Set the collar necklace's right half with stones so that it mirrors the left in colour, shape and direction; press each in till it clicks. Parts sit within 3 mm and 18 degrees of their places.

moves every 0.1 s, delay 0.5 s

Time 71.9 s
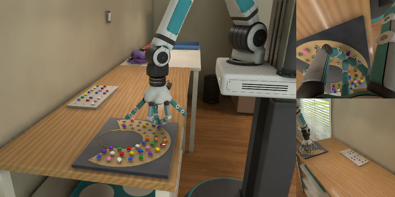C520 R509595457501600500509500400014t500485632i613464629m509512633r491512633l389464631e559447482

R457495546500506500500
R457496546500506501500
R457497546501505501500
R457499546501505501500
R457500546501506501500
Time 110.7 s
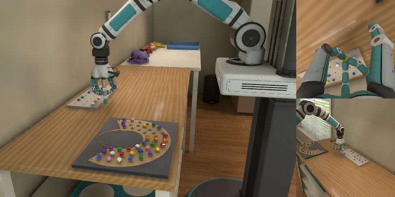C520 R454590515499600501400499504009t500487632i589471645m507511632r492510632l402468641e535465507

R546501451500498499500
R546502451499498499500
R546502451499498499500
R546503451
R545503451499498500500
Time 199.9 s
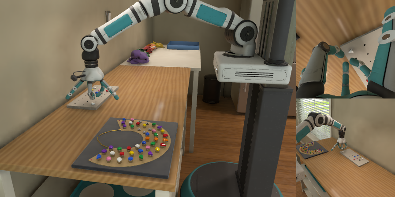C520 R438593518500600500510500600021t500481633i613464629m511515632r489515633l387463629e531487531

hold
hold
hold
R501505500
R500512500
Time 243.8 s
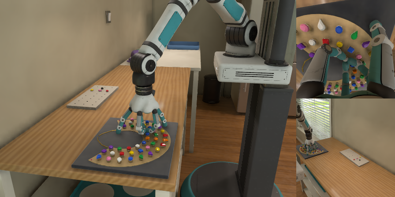C520 R499601448500600500531500405010t500487632i593470643m507511633r492511632l409470644e556470497

R500497502i503499498r501499499l494499497
R501494502
R501491501
R501489501i501500499l499500499
R501490501t500501500i501500499m500498499
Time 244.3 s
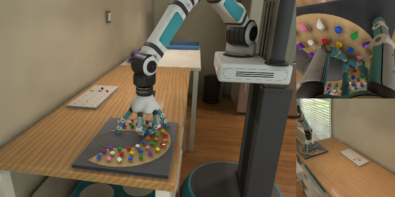C520 R499602448500600500531500405010t500487632i598468641m507511632r492511632l403468641e556470497

R501492501m500499499
Rt500501501i512496490m499498500r501499501l488496490
Rt500504501m497497501r502497501
R501499500
R501498500t500505500i504499497m497496500r503496500
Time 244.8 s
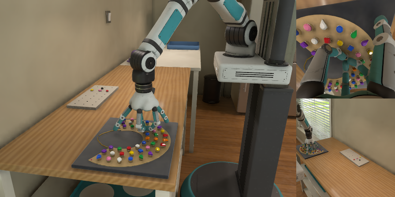C520 R499599449501600500531500405009t500488631i600467639m507510632r493510632l399468639e557469498

Rt500504500m495495501r504496500
R501498502t500497500m500501499r501501499
R498494507500499501500t500492500m502505498r499504499
R495490514t500490500m505509500r496508499
R490488527500499500500t500491500m504508499r496507499
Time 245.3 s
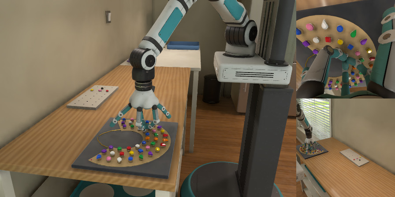C520 R498597448501600500531500405003t500492632i612464630m506508634r493508633l388464630e558468498

R484489539
R478491552500499500500
R474492560500498500500
R474493564
R473494564501499500500
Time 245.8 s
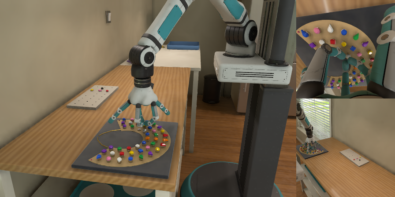C520 R496594455500600500532500405016t500484633i613463629m510513634r490513633l388464629e558465502

R473495563501499500500
R473496563500498501500
R474497564
R474498564501499500500
R473500563501499500500
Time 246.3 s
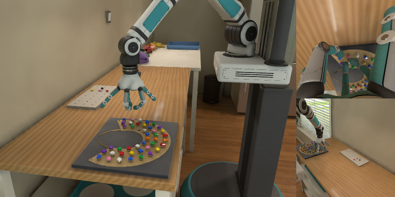C520 R482590486501600500534499406021t500481633i613463629m511515633r489515632l388464629e553461518

R473501563501498500500
R474501564
R474502563500499501500
R473504563500499501500
R474505562
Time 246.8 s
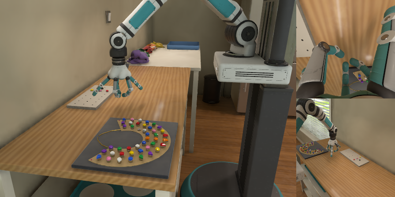C520 R469590517501600500537499407022t500481633i613463629m511515633r489515632l388464629e547462530

R477505555501499500500
R482506545501498501500
R488507530
R494507517
R497505508
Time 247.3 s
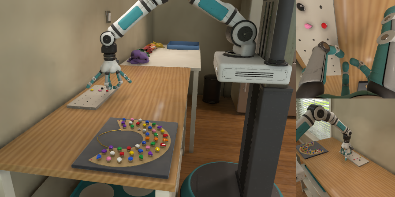C520 R454591551501600499539499408022t500481633i613463629m511515633r489515632l388464629e539471546

R499502505
R500501502500500500500
hold
hold
hold
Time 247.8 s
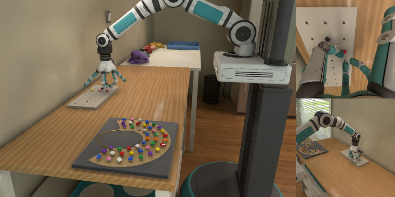C520 R446595569500600500541500409022t500481633i613463629m511515633r489515632l388464629e534481555

hold
R501506500
R500513500
R500515500
R501513500
R501507500
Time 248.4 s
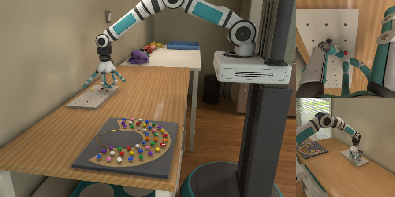C520 R446596569500600500541500409022t500481633i613463629m511515633r489515632l388464629e533482556

hold
hold
R502499501t500502500m499499500r501499500
Rt500505500m497496500r503496500
Rt500505500
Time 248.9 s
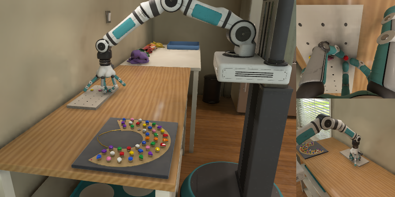C520 R445603569501600500541500409022t500481633i613463629m511515633r489515632l388464629e531486556

Rt500505500m497496500r503496500
Rt500502499m499498499r501499499
Rt500507494i496501503m496494495r504495495l502501502
Rt500512490i494502505m493490491r507491491l505501504
R501498501t500512490i494502505r507491492l506502505
R501496501t500512491i494502505l506502505
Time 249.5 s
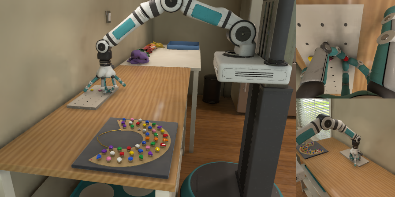C520 R445603569500600500541500409013t500486633i613463629m509512633r491512632l388464629e531486556

R501492500t500511491i494502505l506502505
R501489500i494502504l506502504
R501486500t500510492i494502504r506492493l506502504
R501484501i494502504l506502504
R501489501i493502504m494492493l506502504
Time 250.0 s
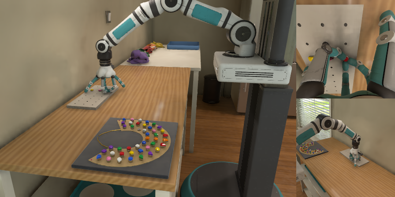C520 R445603569500600500541500409009t500488632i607465634m507511632r492510631l392465633e531486556

Ri493502504r506492494l506502504
Rt500509493i493502504m495492493l506502503
Ri495502503r506493494l506502503
R502498500l505502503
R504494495
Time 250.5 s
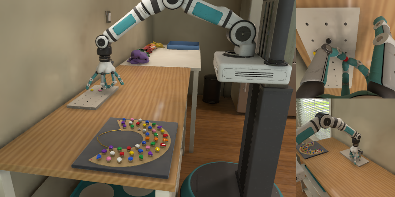C520 R445596569500600500541500409009t500488632i598468640m507511632r492510631l401468640e533483556

R506490487500499500500m495493494
R511490475500498500500
R517491464500497500500
R522492452500497500500t500508493
R525493444500498500500
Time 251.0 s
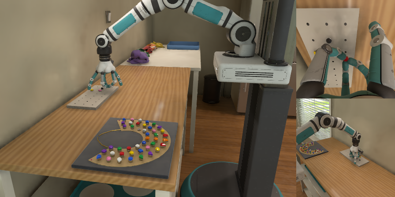C520 R446596569500600500541500409009t500488632i590471645m507511632r492510632l409471644e533483556

R526494440500498500500
R527495441499497500500
R527496441499497499500
R526496441499497499500
R526497441
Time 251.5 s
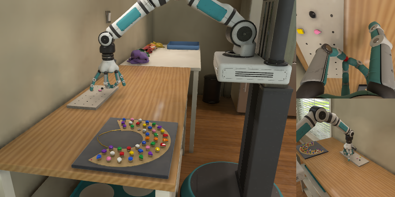C520 R453592550500600500545500410009t500488632i590471645m507511632r492510632l411471645e537473548

R527498441500498500500
R526499441500497500500
R526500441499497500500
R526501441499497500500
R527502441499497500500
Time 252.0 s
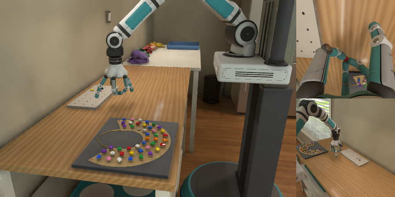C520 R468590514500600500549500413009t500488632i590471645m507511632r492510632l411471645e546463530

R526502441
R525503443499498499500
R523504449500497499500
R519505458500497500500
R513506473
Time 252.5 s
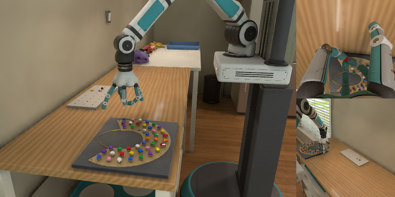C520 R482590481500600501554500416009t500488632i590471645m507511632r492510632l411471645e553462515

R508506485499499500500
R504504494
R502502497
hold
hold
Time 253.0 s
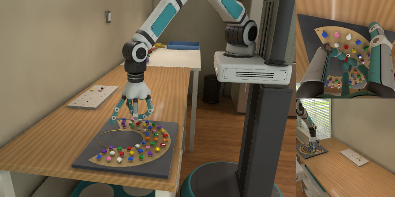C520 R492593456500600501557501418009t500488632i590471645m507511632r492510632l411471645e556466503

hold
hold
hold
hold
hold
R502506500t500506496i499500500m496495496r505495496
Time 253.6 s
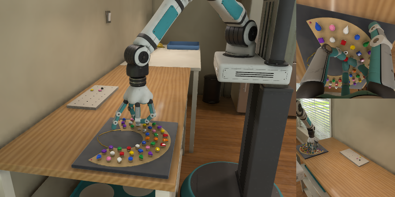C520 R493595454501600500557500418009t500488632i590471645m507511632r492510632l411471645e556467501

R502512500t500504497m497496497r504496497
R501512500t500503498m498497498r503497497
R500507500m498498498r503498497
R501504500t500502498i501500499r502498498
R501504501t500502499i503499499l498499499
R501504501t500501499i504499498m499499499r502499499l496498498
R501505501i505498497l495498497
R502506501i506498497r501499499l494498497
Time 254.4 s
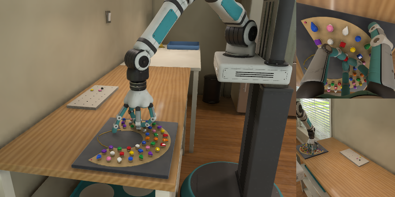C520 R493600454501600500557500418009t500488632i588471645m508511632r492510632l411471645e554470500

R501506501i506498497l493498496
R501506502i507498497l492498496
Ri506498496
R501502501i505499497l492497495
R501498501
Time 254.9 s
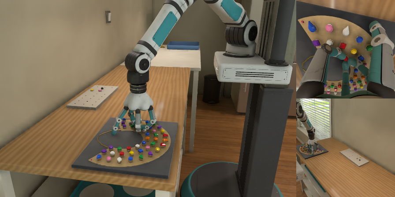C520 R493601454500600500557500418010t500487632i591470644m508511632r493511632l409471644e554470500

R501494501t500501500i503499498l495498497
R501491501
R501489501i502499499
R501490501t500501499
R501493501t500501499
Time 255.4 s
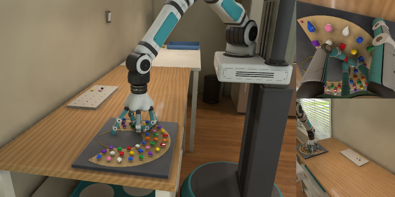C520 R493602454500600500557501418010t500487632i598468640m508511632r492510632l403468641e554470500

R501495501t500502501i511496491m499498501r501499501l488496490
Rt500504501m498497501r502497501
Rt500504501m497497501l491497492
Rt500505500m497496500r503496500
Rt500504500m496495501r504496501
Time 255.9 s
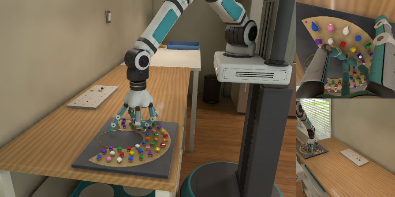C520 R493598454501600500557500418008t500488632i602467638m507510632r493510631l399467639e555468501

Rt500497500i501500499m500501499r501501499
R501495501t500493500m502505498r498505499
R501489501t500500499m498500497r502500498
R501480501t500499500m499501499r501501500
R502472502t500498500m500501500r500501500
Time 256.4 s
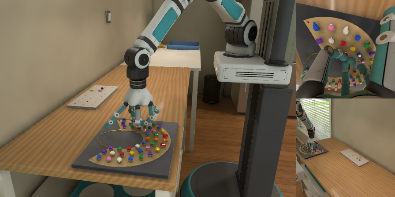C520 R493597454501600500557500418002t500493633i612463630m506507634r493507633l388463629e555468501

R502466502t500493500m503505500r497505500
R502463503t500491500m504507500r496507500
R502462503t500490500m506509500r494509500
R502462504t500491500m505508500r494508500
R503463504m504505500
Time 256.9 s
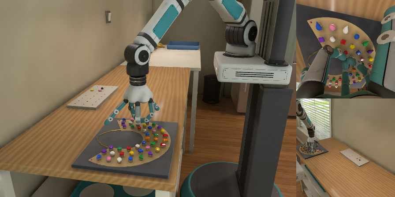C520 R493591454500600500557500418005t500490633i613463629m507509633r493508633l388463629e558464503

R503463504r498503500
R503465505
R502469505
R502477504
R502486502
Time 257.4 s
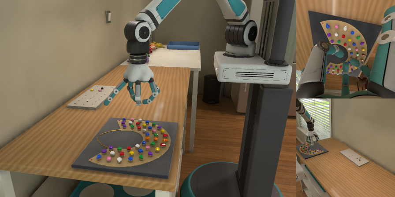C520 R494574455500600500557500418027t500478633i613463629m513518633r487517633l387463629e563457507

R501493501
hold
hold
hold
hold
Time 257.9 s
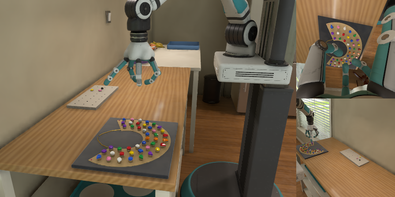C520 R495557457500600500557500418034t500475633i613463629m515520633r485520633l387463629e569451512

hold
hold
hold
hold
hold
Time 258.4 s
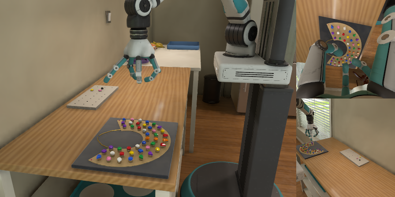C520 R495556457501600500557500418034t500475633i613463629m515520633r485520633l387463629e569450512

hold
hold
hold
hold
hold
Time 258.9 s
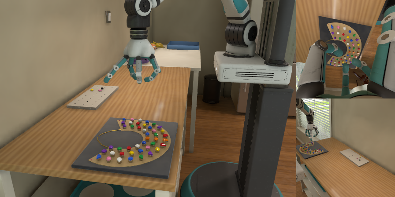C520 R495556457501600500557500418034t500475633i613463629m515520633r485520633l387463629e569450512

done
